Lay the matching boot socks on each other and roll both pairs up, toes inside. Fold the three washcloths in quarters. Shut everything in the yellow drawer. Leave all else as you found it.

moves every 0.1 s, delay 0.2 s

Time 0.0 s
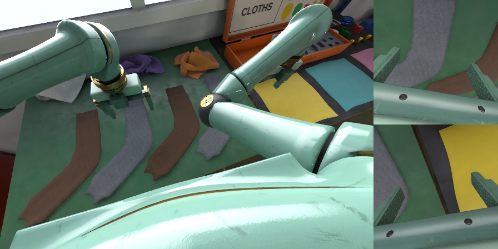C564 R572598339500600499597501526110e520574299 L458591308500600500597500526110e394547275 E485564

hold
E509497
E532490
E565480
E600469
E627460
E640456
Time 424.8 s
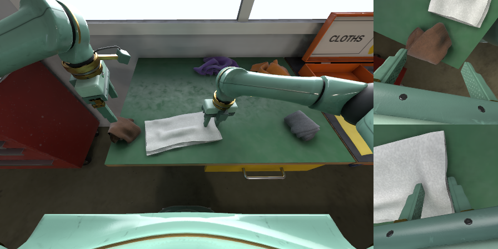C557 R526615327486599497597514518039e598550298 L445578318500600499525499403090e383537283 E500557

R497501498499500503495
R497501498499500504500
R497502499499500504495
R497502499500500503500
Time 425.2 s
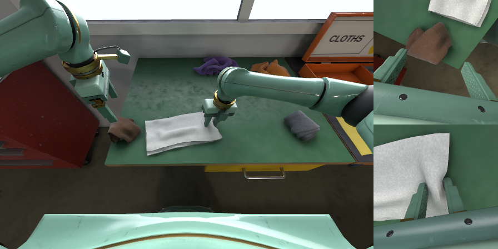C557 R525615326482598496597518518028e599551297 L445578318500600499525499403090e383537283 E500557

R496501499500500503493
R496501498499500503500
R497501498499500503497
R497502499
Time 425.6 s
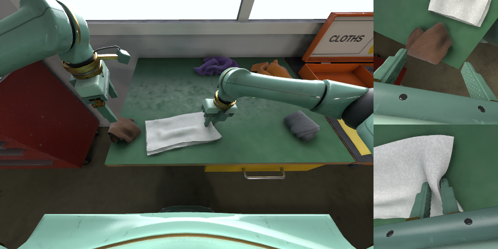C557 R523615326478597495596523518017e600552297 L445578318500600499525499403090e383537283 E500557

R498502499500500502500
hold
hold
hold
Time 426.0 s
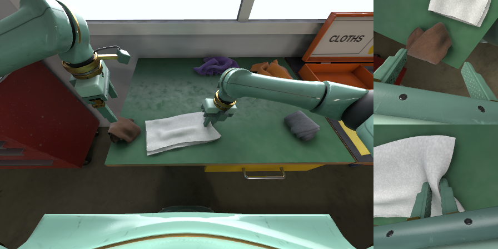C557 R522615326475597495595525517015e600553296 L445578318500600499525499403090e383537283 E500557

R499502499499500500495
R500502498
R500502498500500500495
hold
hold
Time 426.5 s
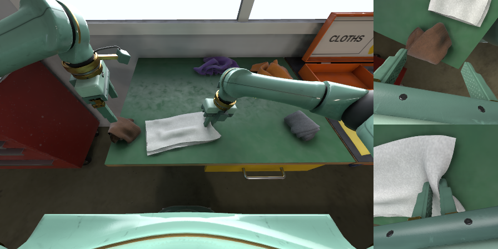C557 R522615326475597495595526517013e600553296 L445578318500600499525499403090e383537283 E500557

R500502499499500500497
R500503499499500500490
hold
R501503499500500500497
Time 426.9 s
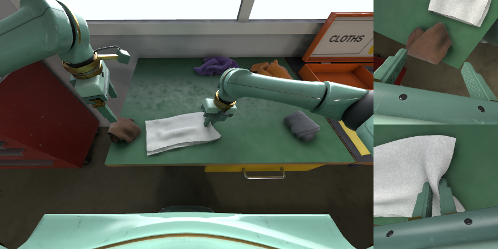C557 R522615326475597495595526517008e600553296 L445578318500600499525499403090e383537283 E500557

hold
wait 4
R500499499500500498500
R499495499500500497500
R497489499500500496500
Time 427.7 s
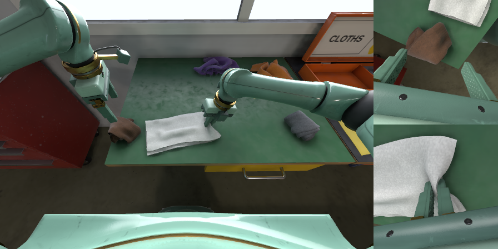C557 R522615326475597495595526517008e600553296 L445578318500600499525499403090e383537283 E500557

R496484499501500495500
R495482499501500495500
R496482499501500495500
R497486499501500496500
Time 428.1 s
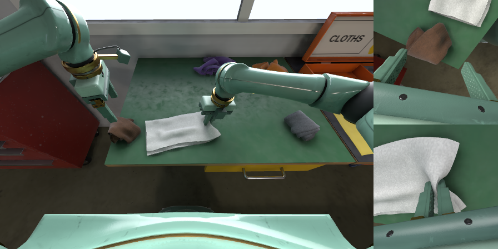C557 R521610326481598496597520517008e598549298 L445578318500600499525499403090e383537283 E500557

R498490499500500497500
R499495499
hold
R500499500
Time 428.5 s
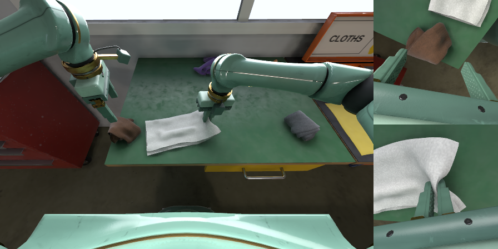C557 R520605325486599496597515517008e595544301 L445578318500600499525499403090e383537283 E500557

hold
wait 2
R506501501500500501500 L497500500
R512501502500500502500 L493499500
R519502504500500503500 L490499500
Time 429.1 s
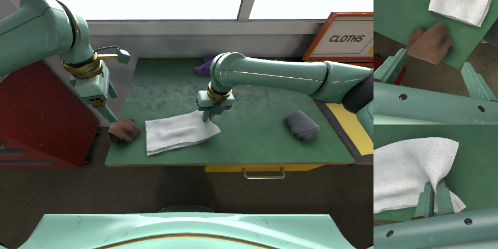C557 R520605326486599496597515518008e595544301 L444578318500600499525499403090e383537283 E500557

R523502506500500504500 L487498500501501500500
R523501506499500505500 L485499500
R519498505499500505500 L485499500500501500500
R511493503500500502500 L485499500500501500500
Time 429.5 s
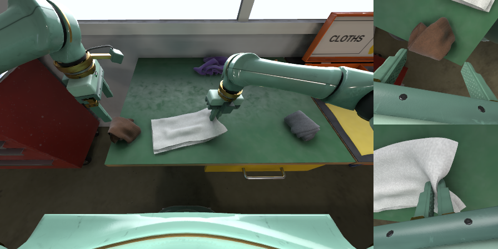C557 R528605328481598496596520517008e601545297 L440578318500600500525500403090e381537280 E500557

R504487502501500498500 L485499500500501500500
R494482499501500495500 L485499499500502500500
R487480497501500493500 L484499499
R483481497501500491500 L485499500
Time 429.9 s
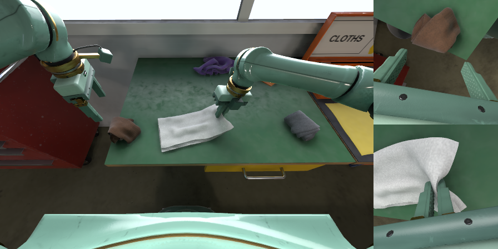C557 R532602329480598496596521517007e606544295 L433577318500600500523500403090e377537276 E500557

R481484497502500490500 L485499500500501500500
R479486497502500489500 L486499500
R478487496502500489500 L485499500500501500500
R478489495502500489500 L486499500
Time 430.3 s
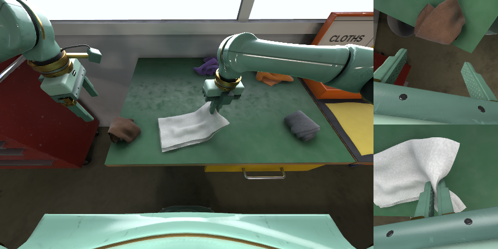C557 R524595328492600498598508518007e597536301 L427577318500600500521500402090e375537271 E500557

R477491495502500488500 L486499500500501501500
R477493495502500487500 L486498500501502501500
R478495495503500487500 L486498500
R482496496502500489500 L488499500500501500500
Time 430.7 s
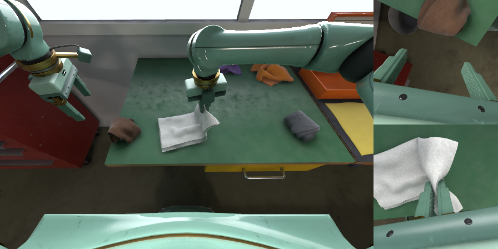C557 R515591326510600501598490518007e582528307 L421577318499600500520500402090e373537268 E500557

R487497498502499492500 L492499500
R493498499
R498499499
hold
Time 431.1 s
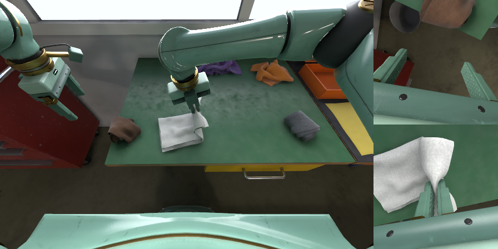C557 R508589325524597504595476518007e566522309 L417576318500600500518500402090e371536265 E500557

hold
hold
hold
R496501498500500497500
R491503497501501494500
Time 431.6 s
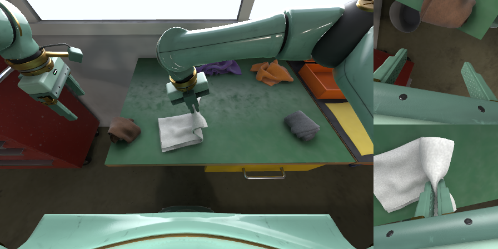C557 R508589325523597504595476518007e565521309 L417576318499600500518500402090e371536265 E500557

R486504496501501492500
R483505494501500490500
R482506493502500489500
R482506494502500489500
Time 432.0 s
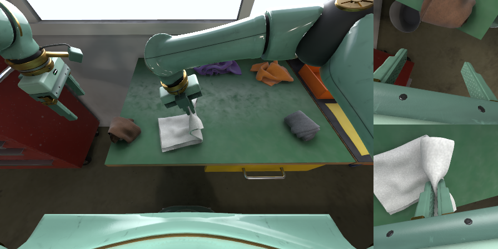C557 R504591324532595505593468517007e557521308 L417576318499600500518500402090e371536265 E500557

R483508494502500490500e464507492
R483510494502500491500
R484512494502500493500 L500500500
R485513494501500494500e473516491
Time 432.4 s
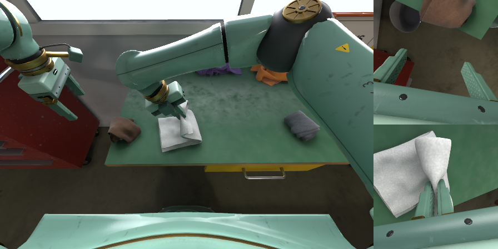C557 R496594321546588507587453515007e540522305 L417576318499600500518500402090e371536265 E500557

R486515494501499494500e476523491
R486516495501499494500e477527490
R486517496501500495500e484540490
R488517496501500497500e493557490
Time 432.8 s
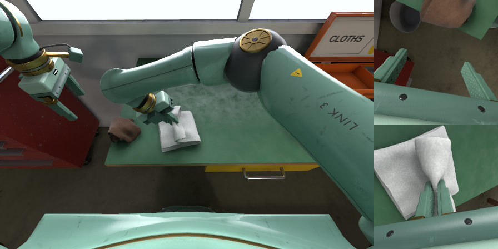C557 R490601319554584508582445515007e528529301 L417577319499600500518500402090e371536265 E500557

R493515497e499555490
R498511499e501539491
R500506500e501520495
hold
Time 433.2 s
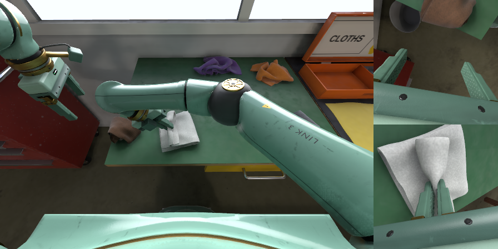C557 R486607318557582508580442515007e524548297 L417576318499600500518500402090e371536265 E500557

hold
hold
hold
R499502499500500502505
R498504499500500504500
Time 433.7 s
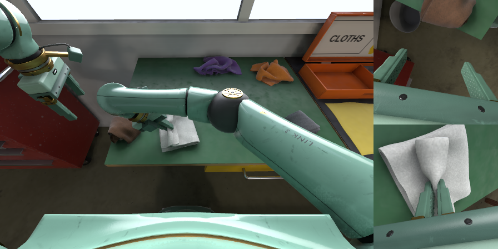C557 R486608318557582509580442514007e524553296 L417576318499600500518500402090e371536265 E500557

R497505499500500506500
R498504499499500507508e511507503
R498502499499500508500e513505504
R498501499499500509509
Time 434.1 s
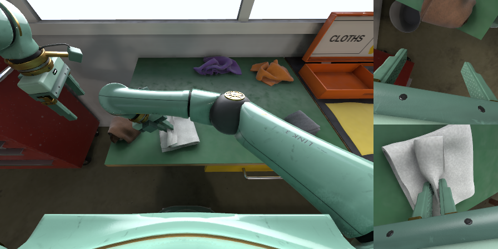C557 R485609318553584509583446515012e526556296 L417576318499600500518500402090e371536265 E500557

R497500498498500509500e513506504
R497500498498500509512
R496498499499500509500e511503504
R496498499499500508517e511503503 L500499499
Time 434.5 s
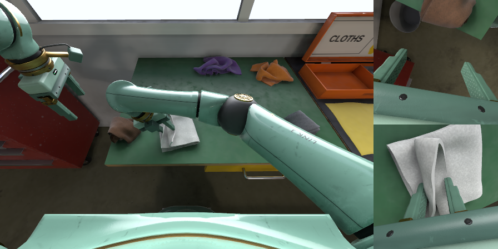C557 R484610317542590507589457516029e531559298 L417576319499600500518500402090e371536265 E500557

R496498499498500508500e510503502
R496499499498500509518e511504502
R495498499498500509500e511504502
R496498499499500508508e510504502
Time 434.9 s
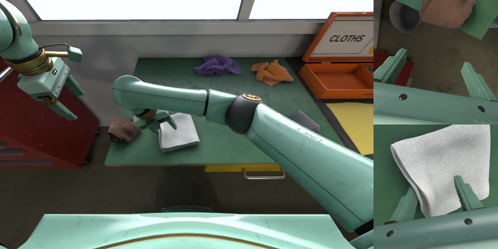C557 R482609317531595505594469517058e536560299 L417576318499600500518500402090e371536265 E500557

R497498499499500507500e508502502
R498498500499500505500
hold
hold
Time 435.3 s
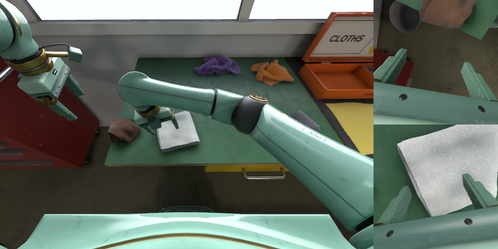C557 R480609317519598503597481517084e540561300 L417576318499600500518500402090e371536265 E500557

R502490500 L504499500500501500500
R505479500 L508499501500502500503
R511471502500499500500 L512499502500502500500
R516470506500497500503 L515498503500503500497
